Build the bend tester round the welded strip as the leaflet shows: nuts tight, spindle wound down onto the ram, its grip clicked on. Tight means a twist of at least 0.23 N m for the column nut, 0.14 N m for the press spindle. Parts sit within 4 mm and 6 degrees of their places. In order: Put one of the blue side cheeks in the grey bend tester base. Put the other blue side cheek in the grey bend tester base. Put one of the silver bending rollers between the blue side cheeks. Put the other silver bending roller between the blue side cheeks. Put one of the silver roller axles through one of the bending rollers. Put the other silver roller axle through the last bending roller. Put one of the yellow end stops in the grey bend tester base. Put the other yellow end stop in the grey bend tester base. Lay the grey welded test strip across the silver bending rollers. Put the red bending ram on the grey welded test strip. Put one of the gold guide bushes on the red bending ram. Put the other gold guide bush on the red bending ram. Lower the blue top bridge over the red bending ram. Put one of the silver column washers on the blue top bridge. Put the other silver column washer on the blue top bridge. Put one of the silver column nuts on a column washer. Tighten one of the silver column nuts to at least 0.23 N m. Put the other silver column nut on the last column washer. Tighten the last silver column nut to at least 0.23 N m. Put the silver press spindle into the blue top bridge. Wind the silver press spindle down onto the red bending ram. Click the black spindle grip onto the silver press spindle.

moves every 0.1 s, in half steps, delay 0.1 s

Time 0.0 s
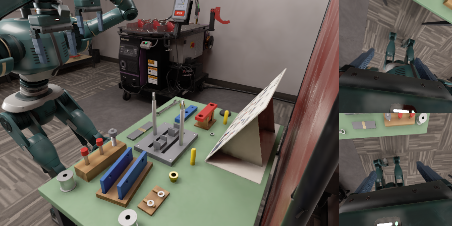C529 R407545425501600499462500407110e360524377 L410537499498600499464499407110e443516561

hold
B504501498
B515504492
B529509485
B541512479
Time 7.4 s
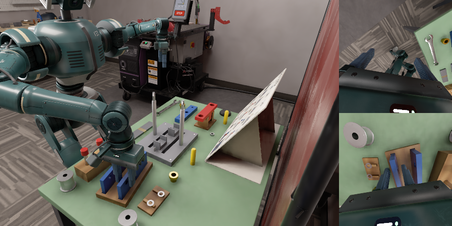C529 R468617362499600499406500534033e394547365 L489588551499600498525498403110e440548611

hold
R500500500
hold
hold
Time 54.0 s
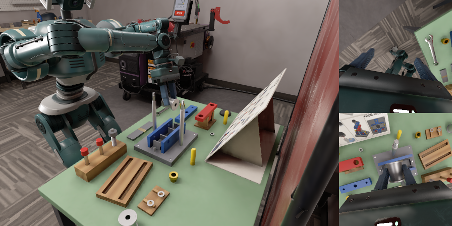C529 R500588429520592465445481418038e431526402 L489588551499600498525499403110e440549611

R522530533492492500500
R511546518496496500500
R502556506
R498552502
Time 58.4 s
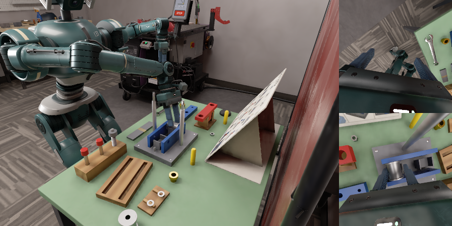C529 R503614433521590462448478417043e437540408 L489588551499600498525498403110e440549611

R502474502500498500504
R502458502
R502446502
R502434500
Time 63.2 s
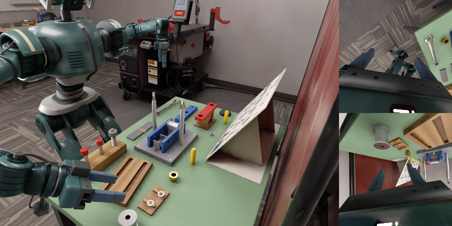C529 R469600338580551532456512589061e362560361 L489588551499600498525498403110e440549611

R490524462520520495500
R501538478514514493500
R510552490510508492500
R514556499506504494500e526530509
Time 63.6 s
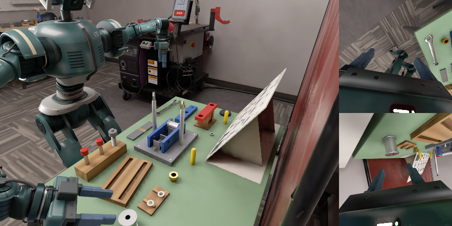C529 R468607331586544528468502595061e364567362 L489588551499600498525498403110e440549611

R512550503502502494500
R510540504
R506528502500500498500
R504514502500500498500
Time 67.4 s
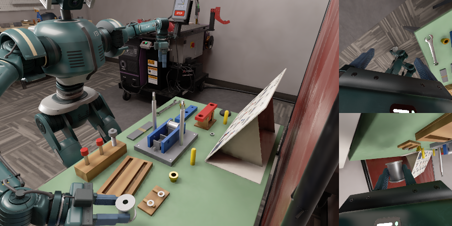C529 R475606334587540528468503595037e368567362 L489588551499600498525499403110e440549611

R501472526484486499500
R501484532480482499500
R504488534478480499500
R503490532476480501500
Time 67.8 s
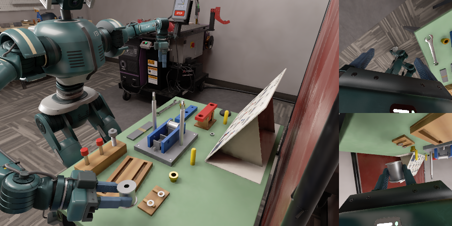C529 R475602341583544533456517588037e366564362 L489588551499600498525499403110e440549611

R503488532476478501500
R503490532478478499500e504482496
R504490534478480499500
R503490532476480499500
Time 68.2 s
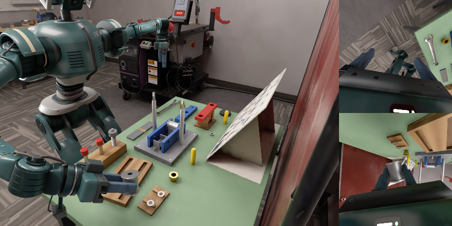C529 R476601348577551537442532575037e367560361 L489588551499600498525499403110e440550611

R503490532476480501500
R503490532478480501500
R501490532478480499500
R501490532478480499500
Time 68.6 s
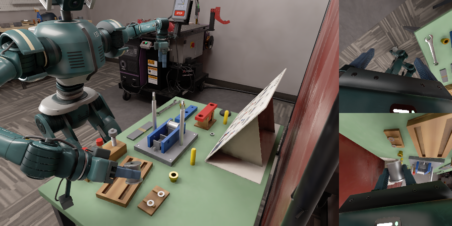C529 R477599356571559539432544558037e367558360 L489588551499600498525499403110e440549610

R501490530478480501500
R503488532476480501500
R503490532476480499500
R503488530478480499500
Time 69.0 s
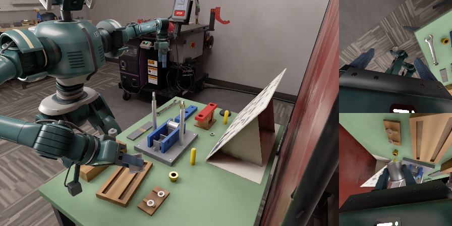C529 R477598362565566538425552541037e368556360 L489588551499600498525499403110e440549610

R501490528478480501500
R501490530476480501500
R503490530476480499500
R503490530478480499500
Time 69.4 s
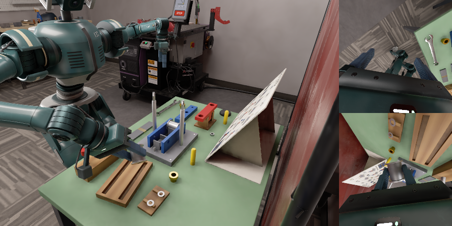C529 R477596370559573534419557515037e370552360 L489588551499600498525499403110e440549610

R501490530478480501500
R501490530478480501500
R503490530478480499500
R505492532476480501500
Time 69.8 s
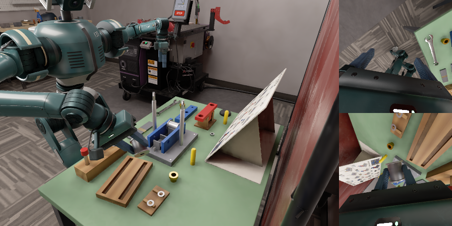C529 R478595377553579530419558493037e373550360 L489588551499600498525499403110e440549610

R505494532476480501500
R505498532478480499500
R507500532478478499500
R507500532476480501500
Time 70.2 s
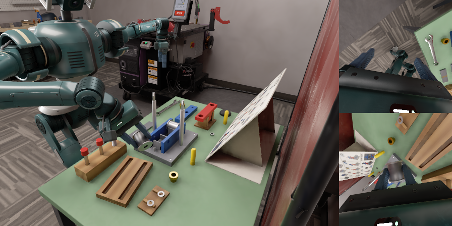C529 R479595384549584523421554469037e378547361 L489588551499600498525499403110e440549611

R510502534476480501500e526482505
R510502534478480501500
R510504534478480499500
R510506534476480499500
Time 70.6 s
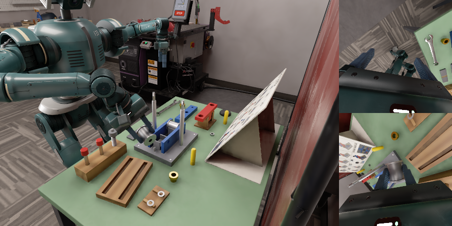C529 R481597391545588514427546448037e384544362 L489588551499600498525499403110e440548611

R510502534476480501500
R510502534478480501500
R510504534478480501500
R510504534476480501500
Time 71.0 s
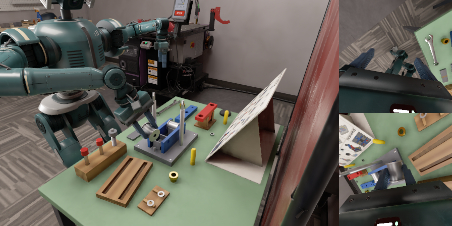C529 R483599398543590505437534431037e391542364 L489588551499600498525499403110e440548611

R510502536476480499500
R512502536478482499500
R518506539484486501500
R524510545492492500500e545492524
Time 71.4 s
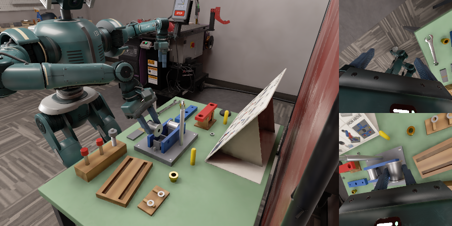C529 R486600406543590496447521418037e400540368 L489588551499600498525499403110e440548611

R522514539
R517516527
R509518514500500500500
R502516504
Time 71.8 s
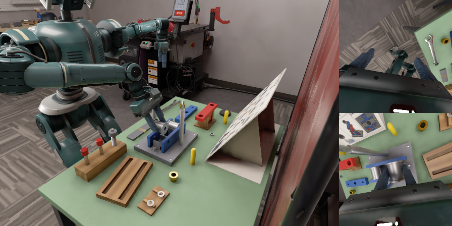C529 R490604412543590495448520417037e405541371 L489588551499600498525498403110e440549611

R500510500
R498506500
hold
hold
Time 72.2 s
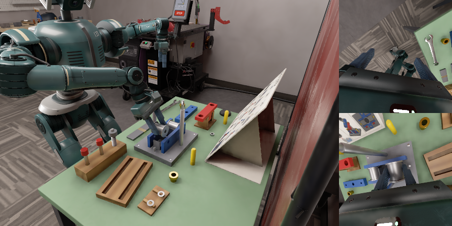C529 R490607412543590495448520417037e406542372 L489588551499600498525498403110e440549611

R500498500
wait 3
R500500502
R500502502
R500506502
R500508502
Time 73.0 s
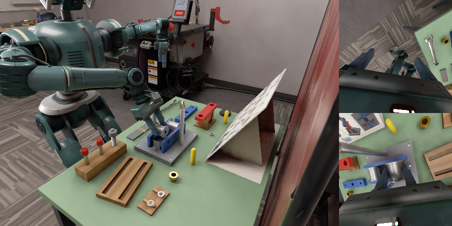C529 R490608413543590495448520417037e407543372 L489588551499600498525498403110e440549611

R500510500
R500512500
R500512500
R498512500
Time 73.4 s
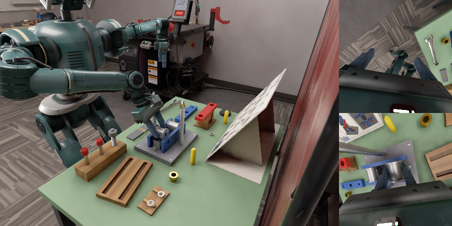C529 R490611413543590495448520417037e407544372 L489588551499600498525498403110e440549611

R498510500
R500508500
R500504500
R500502502
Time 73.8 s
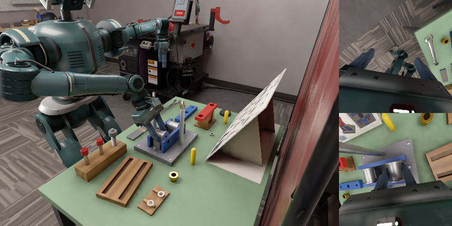C529 R490613413543590495448520417037e407546372 L489588551499600498525498403110e440549611

hold
R498500500
hold
hold
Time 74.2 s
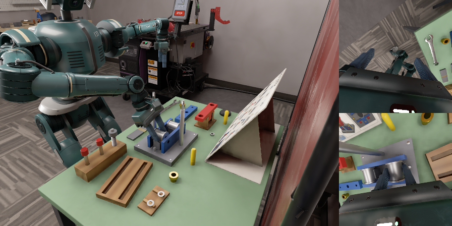C529 R490614413543590495448520417037e407546372 L489588551499600498525498403110e440549611

hold
R500500500500500500515
R500500500500500500506
R500500500
hold
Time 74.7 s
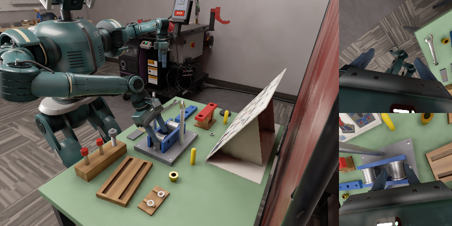C529 R490614413543590495448520417052e407546372 L489588551499600498525498403110e440549611

hold
hold
hold
hold
hold
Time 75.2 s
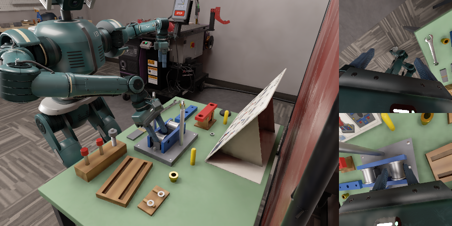C529 R490614413543590495448520417043e407546372 L489588551499600498525498403110e440549611

hold
R498488498
R496474496500500500503
R494460492
R489450486
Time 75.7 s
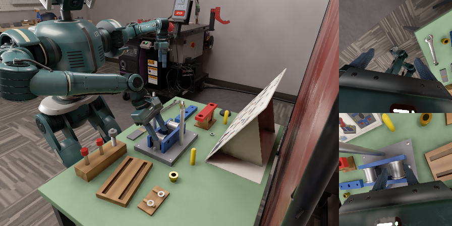C529 R489610412543590495448520417046e406543371 L489588551499600498525498403110e440549611

R481442479
R477440475502502500500
R473456475508508502500
R471474479514516503503
